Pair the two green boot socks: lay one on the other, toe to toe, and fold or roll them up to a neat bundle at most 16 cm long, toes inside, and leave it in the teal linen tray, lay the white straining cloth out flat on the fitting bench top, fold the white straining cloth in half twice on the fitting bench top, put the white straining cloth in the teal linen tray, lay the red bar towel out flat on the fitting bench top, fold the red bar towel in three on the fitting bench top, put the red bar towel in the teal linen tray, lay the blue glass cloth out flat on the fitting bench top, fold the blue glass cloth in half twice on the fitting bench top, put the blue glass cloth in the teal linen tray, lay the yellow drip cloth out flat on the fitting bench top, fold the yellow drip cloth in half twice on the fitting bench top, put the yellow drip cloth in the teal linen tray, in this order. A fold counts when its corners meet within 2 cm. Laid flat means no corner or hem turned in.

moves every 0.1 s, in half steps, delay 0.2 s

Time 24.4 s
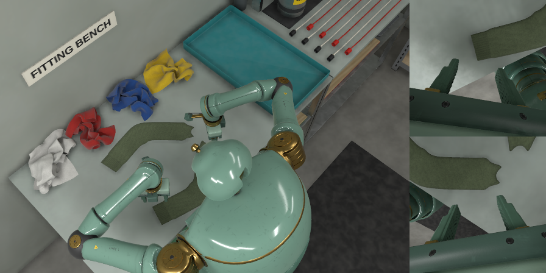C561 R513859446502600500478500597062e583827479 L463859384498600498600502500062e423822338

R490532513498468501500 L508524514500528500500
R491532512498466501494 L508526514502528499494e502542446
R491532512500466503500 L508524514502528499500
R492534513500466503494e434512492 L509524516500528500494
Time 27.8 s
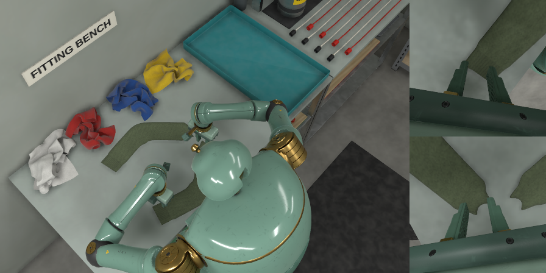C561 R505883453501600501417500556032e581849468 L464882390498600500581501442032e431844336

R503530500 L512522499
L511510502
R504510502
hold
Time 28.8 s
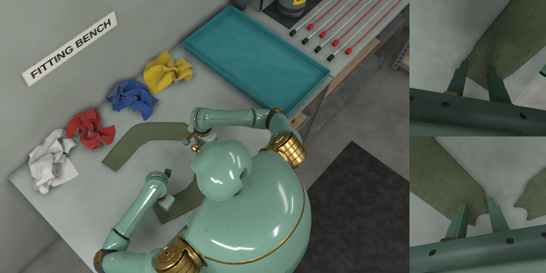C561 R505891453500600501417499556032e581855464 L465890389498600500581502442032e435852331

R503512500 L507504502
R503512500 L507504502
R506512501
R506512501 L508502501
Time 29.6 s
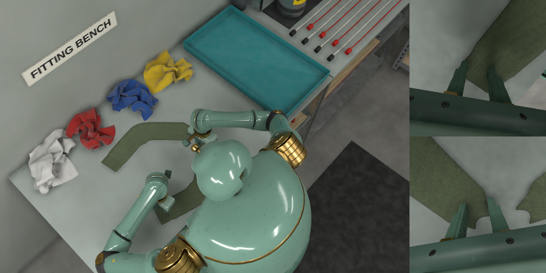C561 R505893453500600501417499556032e582856462 L465892388498600500581502442032e437853330

R506512501 L507502502
hold
hold
hold
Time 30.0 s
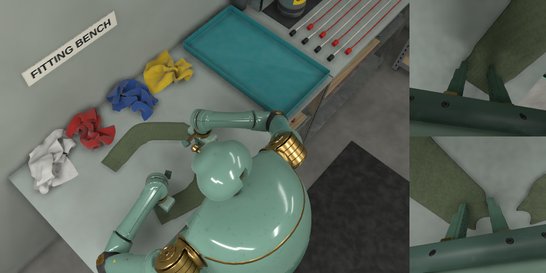C561 R505893453500600501417499556031e582856462 L465893389498600500581502442032e437854330

hold
L507502502
L507504502
R504512502500500500496 L507504502499500498496
L507502502
hold
L507504502
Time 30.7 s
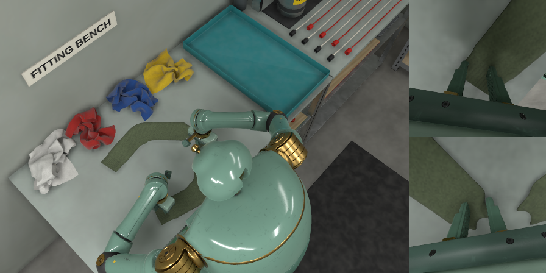C561 R505893453500600501417500555028e582856462 L465893389499600500581501442028e437854329

R504510502498500501496 L507504502498500501496
hold
R504512502498500501497 L507502502500500500496
hold
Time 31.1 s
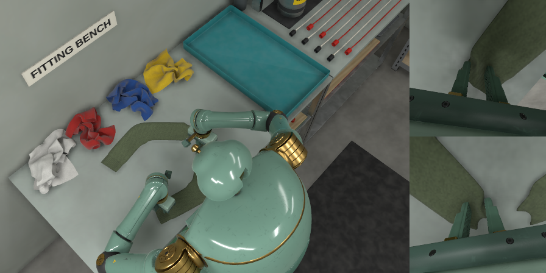C561 R505893453500600501417500555024e582856462 L465893389498600500581502442024e437854330

R504512502500502500496 L507504502500498500497
R504510502
R504510502500500503496 L505504504499500498496
R504512502
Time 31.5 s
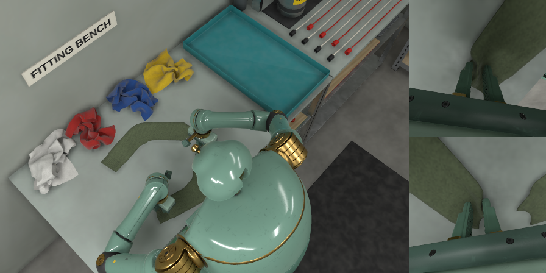C561 R505893453501600501417500556017e581856462 L465893388498600500582502442018e437854330

R504512502498500501496 L507502502500500500496
hold
R504512502500500500497 L507504502498500501497
hold
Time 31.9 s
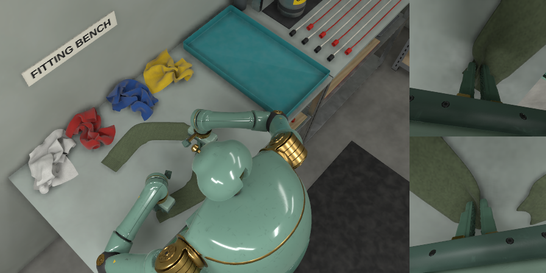C561 R505893453500600501417499555010e582856462 L465893389498600500581502442010e437854330

L507504502499500498497
hold
hold
hold
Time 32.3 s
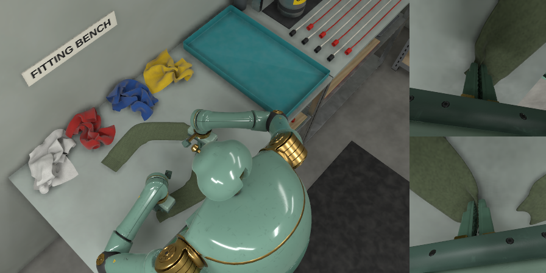C561 R505893453500600501416499555005e582856462 L465893389498600500581502442003e437854330

hold
R504510502 L506502501
hold
R504512502 L507504502
R504512502498502501500
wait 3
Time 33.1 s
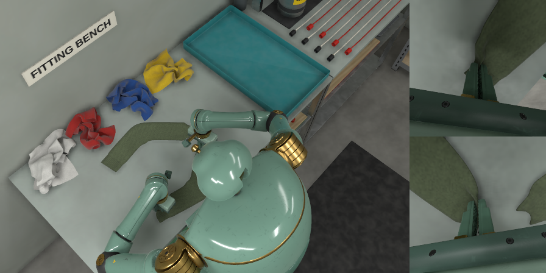C561 R505893453500600501417499555005e582856462 L465893389498600500581502442003e437854330

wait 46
R506500501 L505492504
R506488501 L505480504
R506472501 L507464502
R506458501499500498495 L508450501498500501500
R503452500 L508442504
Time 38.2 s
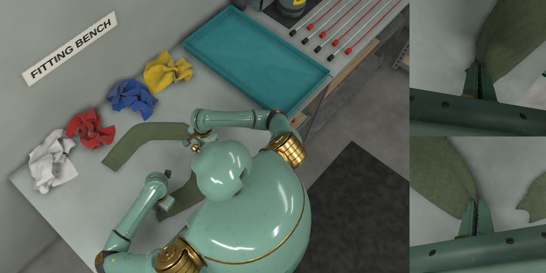C561 R505892453500600501417499556005e582855464 L465892389498600500581501442003e436852330

R501448504498502501500 L504438509e471460482
R502444506500506503500 L501434512500502500500
R503440508500508503500 L498430514501506502500
R502438509500508503500e429444526 L489430518502508503500
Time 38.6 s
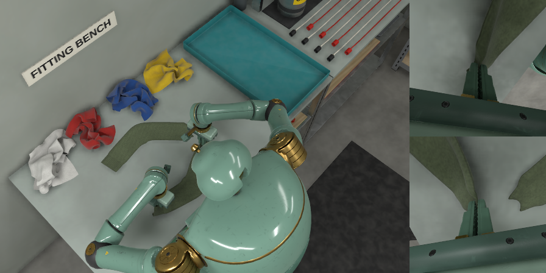C561 R504880453500600502417499556003e580846470 L465880389497600500581502442003e430842336

R500438510501506504500 L479434526502508503500
R496442511501508504500 L474438532501508502500
R495448514501508504500 L474444535501508502500
R496458515501508504500e432438516 L475454536504506502500
